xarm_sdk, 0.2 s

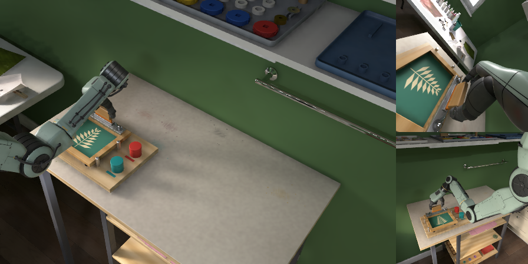R 727 89 114, 26 -2 -97, 6 100 0, 50, tips 20 9 149, 20 104 150, 8 53 87, -13 49 77. Base. Camera -106 -799 1148, 62 37 -69, 55 -83 5
arm.set_servo_cartesian([727.3, 88.9, 113.8, -179.8, 14.8, 176.6])
arm.set_gripper_position(368)
arm.move_thumb(19.9, 9.4, 148.6)
arm.move_index(19.8, 104.1, 150.1)
arm.move_middle(7.8, 52.6, 87.2)
arm.move_ring(-13.5, 48.6, 77.5)
base.move(0.0, 0.0, 0.0)

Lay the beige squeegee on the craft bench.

arm.set_servo_cartesian([727.3, 88.9, 127.6, -179.8, 14.8, 176.6])
arm.set_gripper_position(252)
arm.move_thumb(19.9, 24.4, 148.6)
arm.move_index(20.8, 90.1, 150.2)
arm.move_middle(7.8, 52.6, 83.2)
arm.move_ring(-13.5, 48.6, 73.4)
